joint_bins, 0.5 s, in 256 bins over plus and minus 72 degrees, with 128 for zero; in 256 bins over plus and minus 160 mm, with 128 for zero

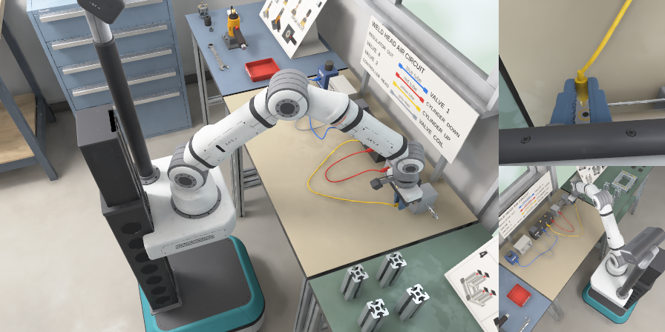R joints 26 38 86 5 47 -28, 640 -265 57, 17 0 -99, 2 100 0, 13. Torso joints 432. Base. Camera -8 -802 1059, 20 62 -76, 95 -32 -1

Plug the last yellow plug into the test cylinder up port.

128 130 125 127 130 127 0 128 128 128 128
